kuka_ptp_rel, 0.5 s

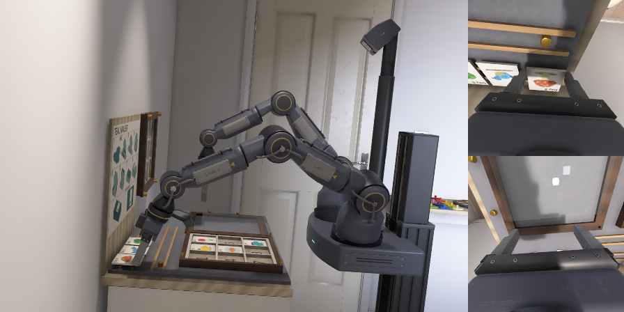R joints -17 45 -21 76 -6 61 4, 565 -197 958, 0 0 -100, -1 100 0, 110. L joints 7 63 -12 49 -6 45 -10, 722 327 880, 36 0 -93, 0 100 0, 76. Torso joints 536. Base. Camera 521 1636 1332, -3 -99 -11, -100 2 8

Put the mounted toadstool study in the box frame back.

L: PTP_REL {A1 -3.78, A2 -9.24, A3 -1.13, A4 9.91, A5 -0.96, A6 0.31, A7 2.00}
L: GRIP(71.6)
